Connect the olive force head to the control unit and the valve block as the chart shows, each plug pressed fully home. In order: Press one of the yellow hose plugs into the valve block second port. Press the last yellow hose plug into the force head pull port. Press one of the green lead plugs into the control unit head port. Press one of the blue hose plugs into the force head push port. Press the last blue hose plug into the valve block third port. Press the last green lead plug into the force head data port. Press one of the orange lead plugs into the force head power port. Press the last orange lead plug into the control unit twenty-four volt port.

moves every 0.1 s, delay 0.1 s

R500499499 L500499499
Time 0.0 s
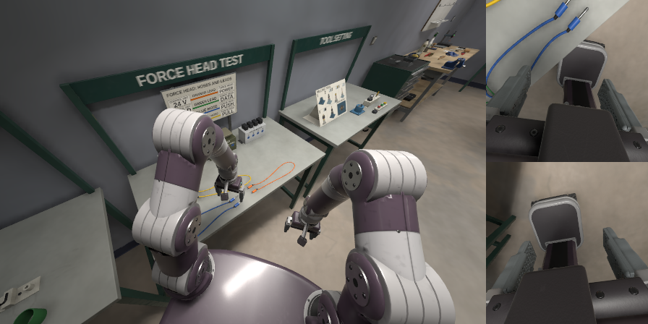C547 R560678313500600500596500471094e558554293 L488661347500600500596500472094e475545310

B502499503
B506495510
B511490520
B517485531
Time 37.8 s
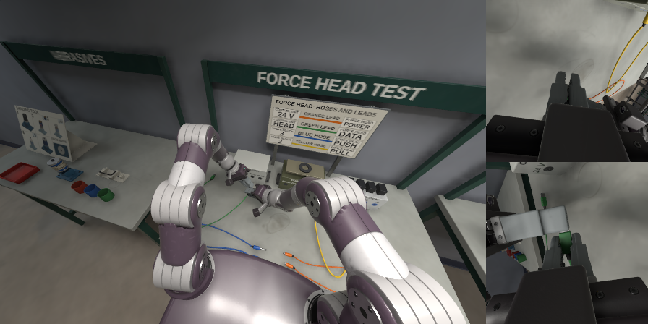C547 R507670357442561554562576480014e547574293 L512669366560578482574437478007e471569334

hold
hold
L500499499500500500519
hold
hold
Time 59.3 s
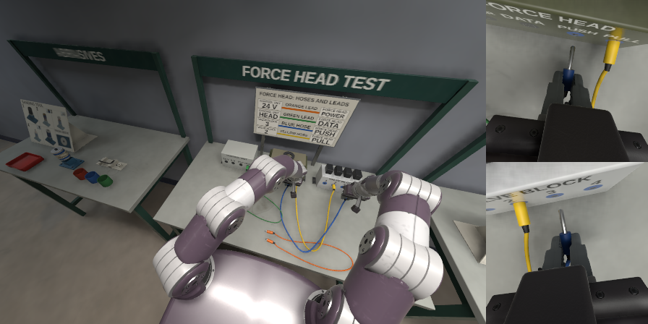C547 R632686360510594533596500471013e596583302 L564686381510593535596501471013e517590323

R498498500 L498499499
hold
hold
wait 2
R498500504494499502500 L500498502499500500500
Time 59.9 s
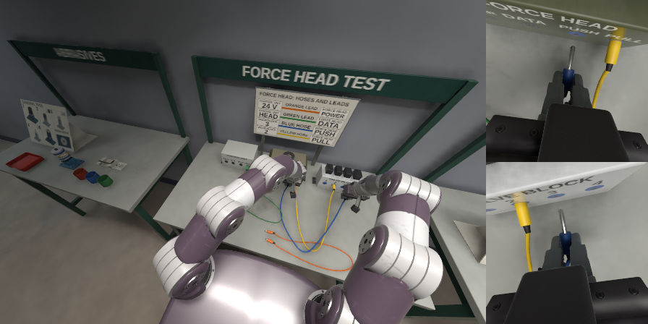C547 R632686361510594533596500471013e596583302 L564686381510593535596501471013e517589323

R499500507489499503500 L502498504
R501500507491500502500 L502498507
R501499507 L501499507
R501498506 L501498506
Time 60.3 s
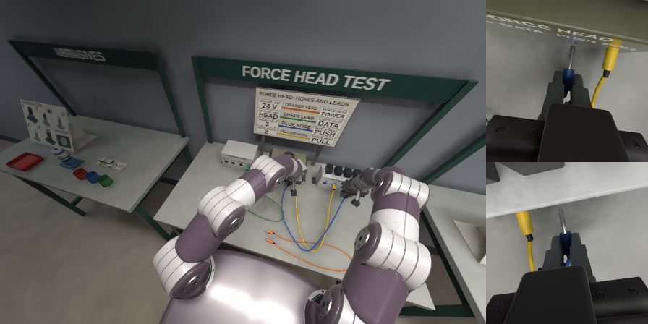C547 R632687364506597522596501471013e596587306 L565686383510594534596500471013e517592324

R501497506 L501498506
R500499503 L500499504
hold
R499499500
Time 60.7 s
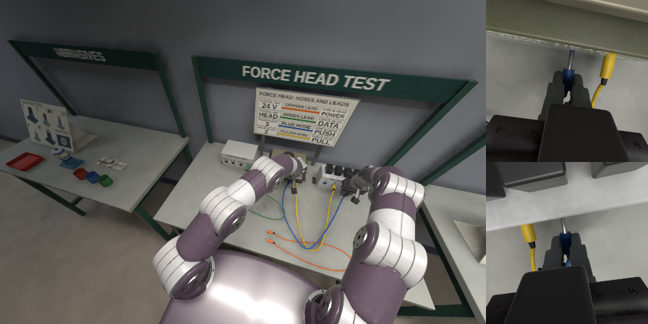C547 R633687366506597523596501472013e597589307 L566685385510593534596500471013e517593326

hold
hold
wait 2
R500498505 L500499505
R502498510 L502499511
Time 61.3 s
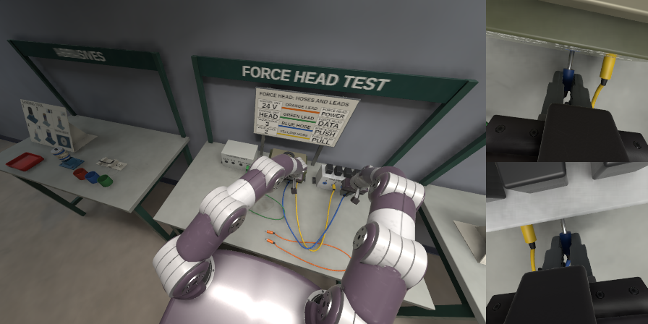C547 R633687367506597522596501471013e597590308 L566685386510593534596500471013e517594326

R503499513 L502499513
R504499515 L503499515
R504499516 L503499515
R504499517 L504499518
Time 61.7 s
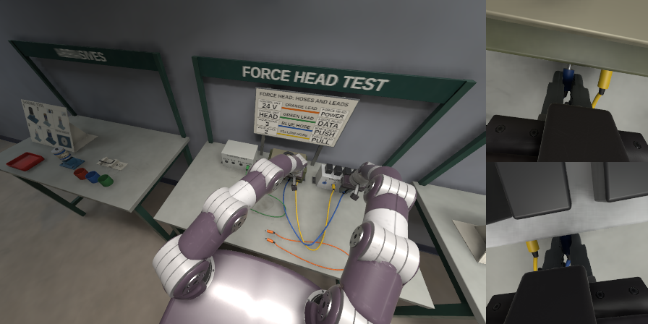C546 R635686372505598521596501472013e598596312 L567685391509594533596501471013e518600331

R505499517 L504499518
R503499511 L502499512
R500499503 L500499503
R499499498 L499499499
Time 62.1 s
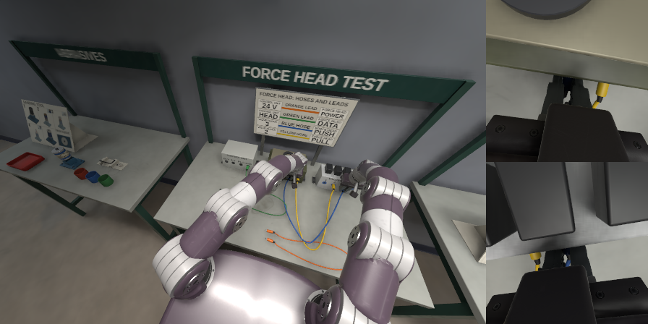C546 R635687373506598521596501471013e597597312 L568685393510594533596500471013e518601331

L498499498
hold
hold
R499499499500500500513 L498499499500500500513
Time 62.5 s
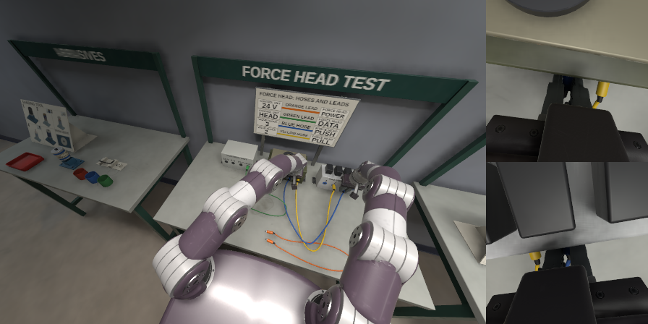C547 R635687372506597522596500471013e597595310 L568686391510594534596500471013e517599328

R499497499 L498498498
R498488498 L498489497
R495476495501500501500 L496477495500499500500
R484469488502500505500 L483469490499494500500
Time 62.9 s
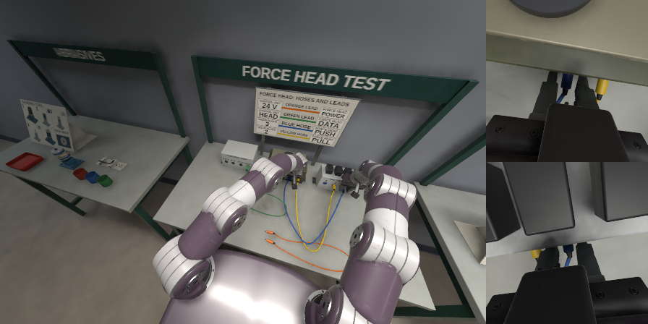C547 R634684371506597522596501471026e596593309 L567683390510594534596500471026e517597328

R471466483504500509500 L468469486497488501500
R459471481505500511500 L456476487495485501500
R452478482505500513500 L449484490494483501500
R449484484505500514500 L446491491494482501500
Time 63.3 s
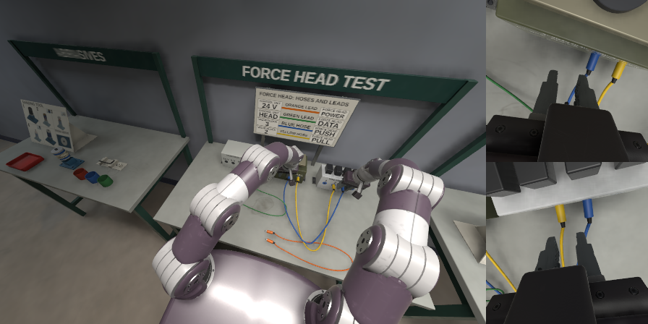C547 R619671364492595530594517471026e592574301 L551671386503595530600499491026e509579326

R448486485506500514500 L446494492494481501500
R446488484506500514500 L445497492494481500500
R446489484506500514500 L444498492494481500500
R445490484506500514500 L444500493494481499500
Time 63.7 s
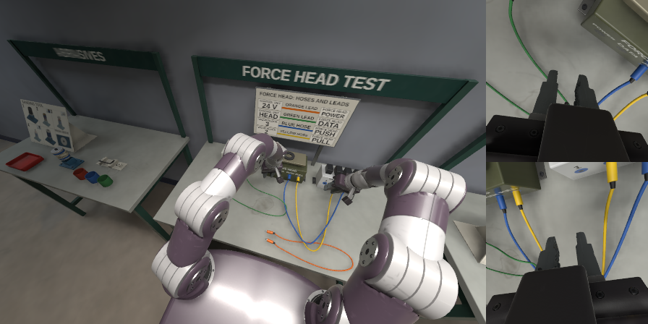C547 R598666358475589538589536473026e585564295 L529670383497598522598499518026e499570325

R446491485506500514500 L446502494495482499500
R446492485505500514500 L446504494495482499500
R446493485505500514500 L446505494494482499500
R446493485506500514500 L447506494495482498500
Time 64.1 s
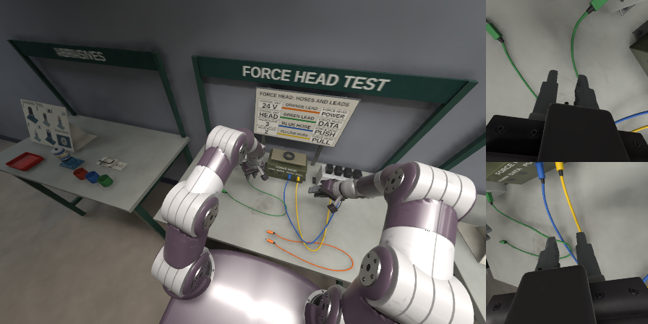C547 R576663351459580545580554475026e579561290 L506671381494599513590499543026e488566328

R447493486506500514500 L448508494495482498500
R447494485506501514500 L449510494495482498500
R448495486506501514500 L449513494496481497500
R456495488504500511500 L451517495496481497500
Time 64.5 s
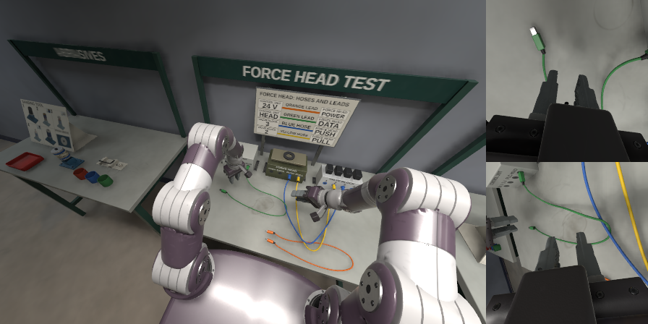C547 R554661346447567552568570479026e572561286 L485676379497600505575499566026e476566331

R467496490503500507500 L455521496496483497500
R482498494502500504500 L468523497497487498500
L481522497499491499500
L492513498
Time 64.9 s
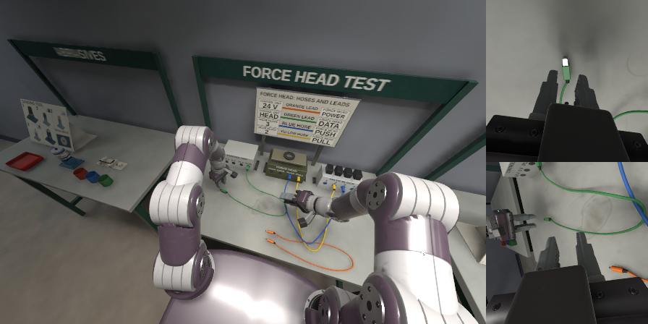C547 R545660343443562554563575481026e569561285 L471685378500600500561500580026e468572336

hold
L500499499500500500500
hold
hold
